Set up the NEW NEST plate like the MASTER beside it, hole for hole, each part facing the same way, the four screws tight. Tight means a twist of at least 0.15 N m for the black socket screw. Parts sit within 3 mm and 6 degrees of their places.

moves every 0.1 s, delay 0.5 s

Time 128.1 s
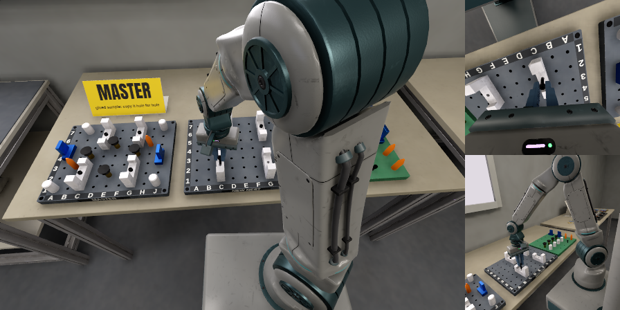C555 R489646344500600500401500516011e515527286 E499554

R501505500
R501506500
R500506500
R500506500
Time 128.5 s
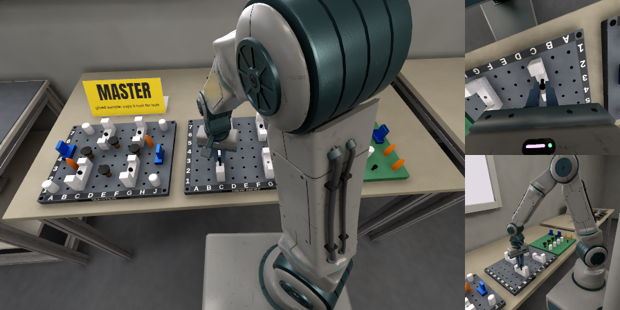C555 R489648344500600500401500516011e514527287 E499554

R500506500
R500505500
R500503500
hold
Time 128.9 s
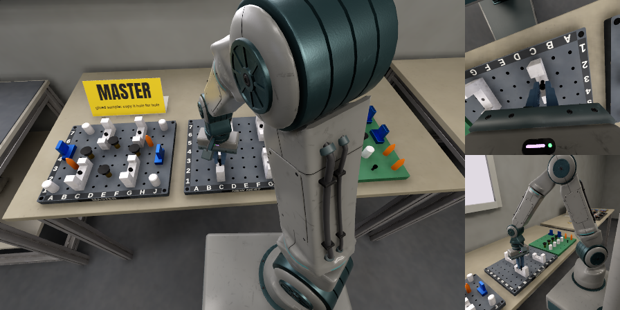C555 R489651344500600500401500516011e513528288 E499554

hold
R500500500500504500500
R500500500500509500500
R500500500500521500500
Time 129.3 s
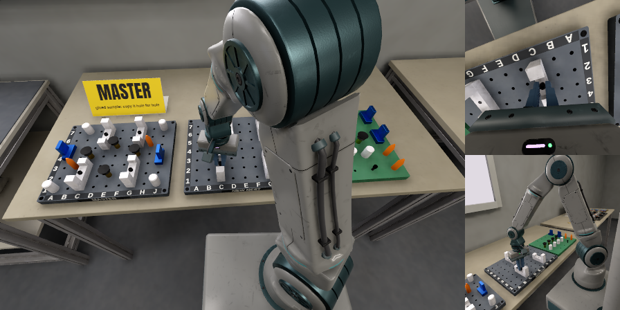C555 R489653344500600500401500516011e511529290 E499554

R500500500500533500500
R500500500500544500500e490501495
R500500500500550500500
R500500500500552500500
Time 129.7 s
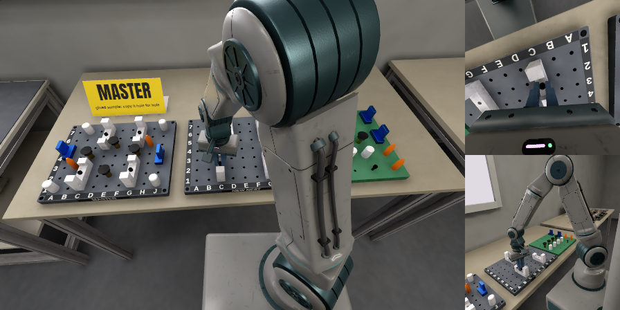C555 R489653344500600500402500518011e511529290 E499554

R500500500500553500500
R500500500499553500500e487503493
R500500500499553501500
R500500500500552500500
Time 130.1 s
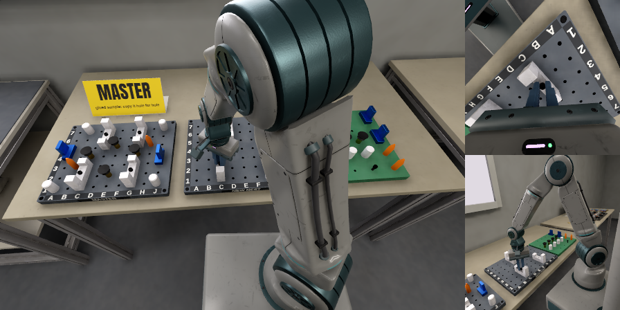C555 R489654344500600500419500559011e509529289 E499554

R500500500500552500500e485504493
R500500500499553500500
R500500499499553500500e482506492
R500500499499553500500
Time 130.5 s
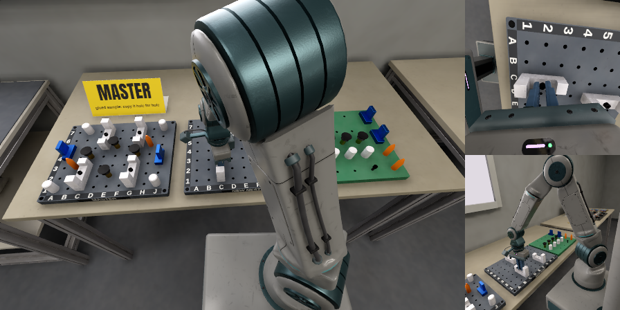C555 R489653344500600500484500599011e504530286 E499554

R500500499500553500500e481508491
R500500499500553500500
R500500499499553500500e478511491
R500500499499552501500
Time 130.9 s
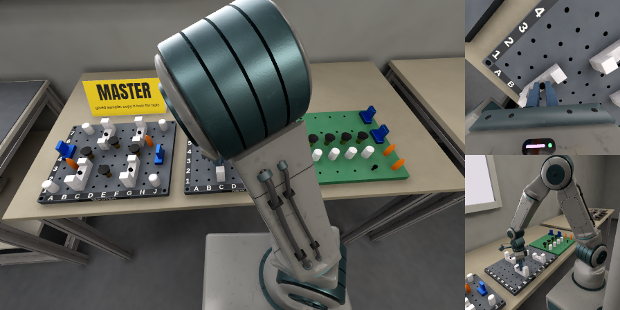C555 R489653344500600500565500576011e496532282 E499554

R500500499500552500500e475514490
R500500499500553500500
R500500499499553500500e474518490
R500500499499553500500
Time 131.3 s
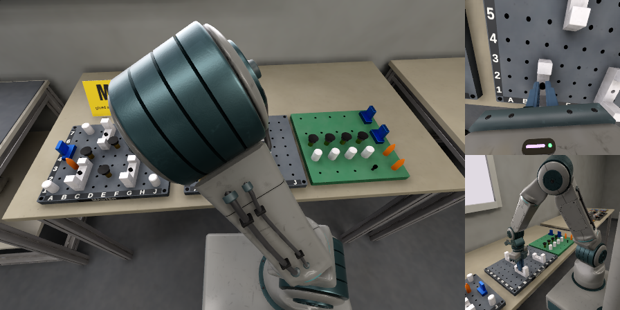C555 R489653344500600500598500517011e490535279 E499554

R500500499500553500500e474521491
R500501499500553500500
R500501499499552500500e476523493
R500501499499552500500
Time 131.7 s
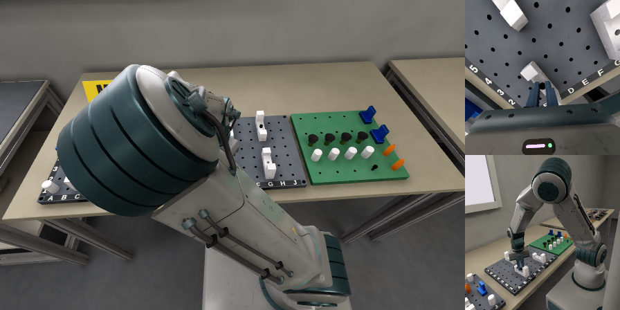C555 R490654344500600500582500443011e480540275 E499554

R500501499499553500500
R500501499500553500500e479525495
R500501499499553500500
R500501499499553500500
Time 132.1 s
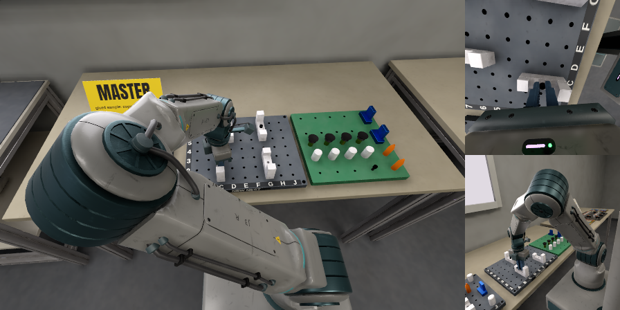C555 R490654344500600500518500402011e470549272 E499554

R500501499499551500500e483525497
R500501499499544500500
R500501499499534500500
R500501499500520500500
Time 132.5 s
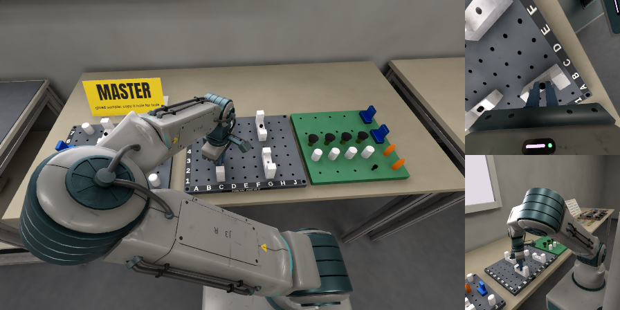C555 R489653344500600500444500417011e461559269 E499554

hold
hold
hold
R500501499499496500514
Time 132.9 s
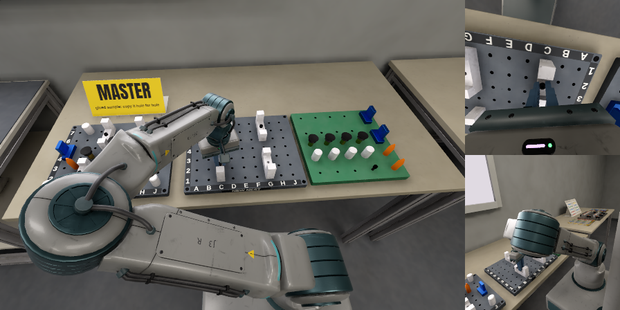C555 R489653344500600500402500481011e453570268 E499554

R500501499499491500508
R500500499500479500500
R501499500500466500500e508486501
R501499500500456500500
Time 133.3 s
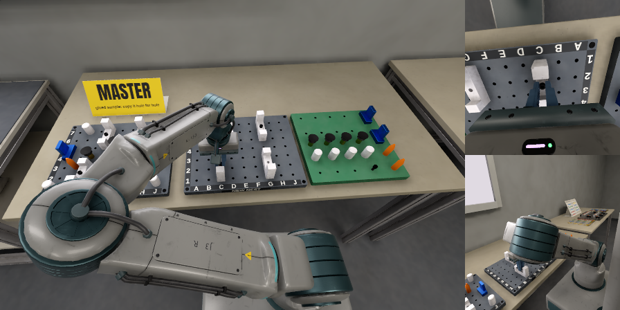C555 R489653344500600501400500493011e453571268 E499554

R501499501500450500500
R501499500500448500500e517477503
R501499500501448500500
R500499500501448500500
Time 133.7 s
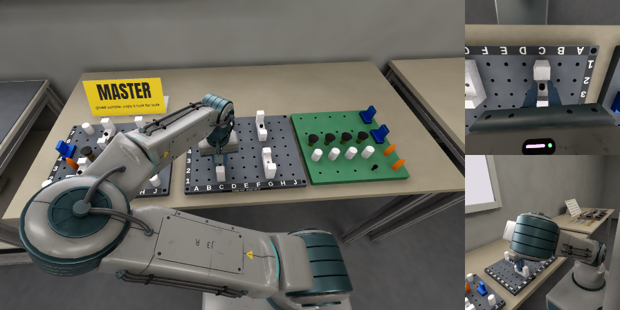C555 R489654344500600500402500478019e454568268 E499554

R500499500500447500500e520476505
R500499500500447500500
R500499500500447500500
R500499500501448500500e524479507
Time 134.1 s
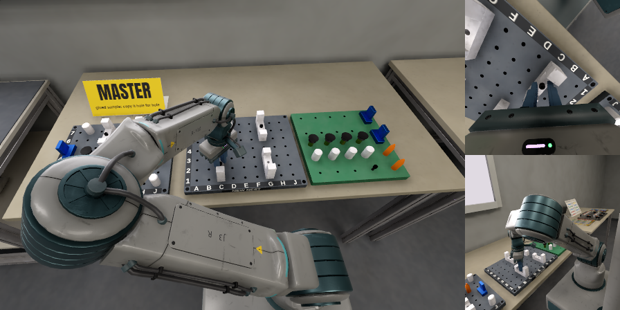C555 R489653344500600500439500421019e460560269 E499554

R500499501501448500500
R500499500500448500500
R501499500500447500500e524484509
R500500500500447500500
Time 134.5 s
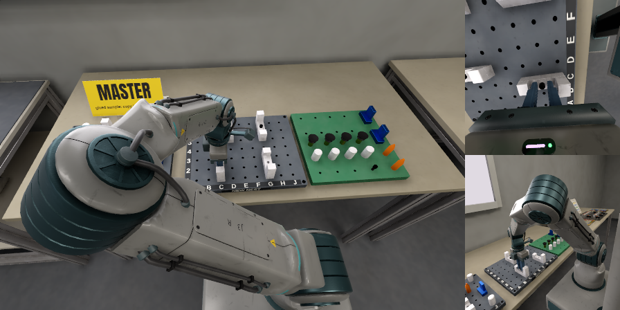C555 R490653344500600500512500401019e469550271 E499554

R499500500501448500500
R500499501501448500500
R501499500500448500500e521490509
R500500500500448500500
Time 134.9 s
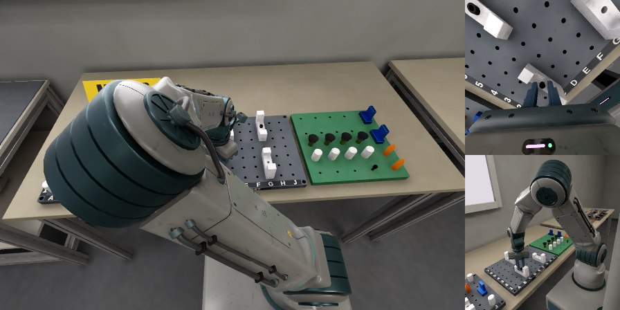C555 R490653344500600500578500438019e480541275 E499554

R500500500501447500500
R501499500501447500500e517493507
R501499500500448499500
R500500500500448499500
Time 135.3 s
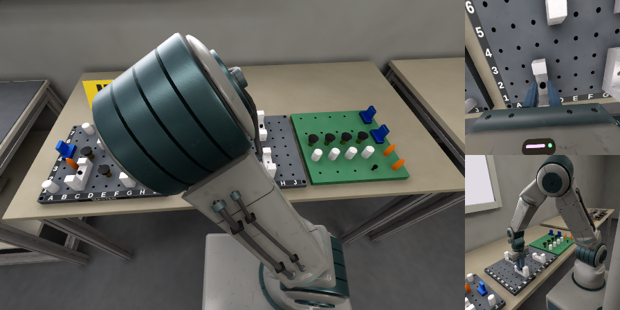C555 R489653344500600500599500510019e490535279 E499554

R500500500500448500500
R501500500501448500500
R500500500501449500500e510498504
R500500500500456500500
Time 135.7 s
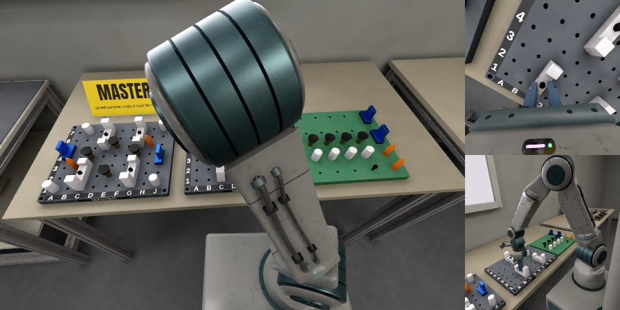C555 R489653344500600500563500577019e498531283 E499554

R500500500500466500481
R500500500500484500500
R500500499500502500500
R500500499500520500500
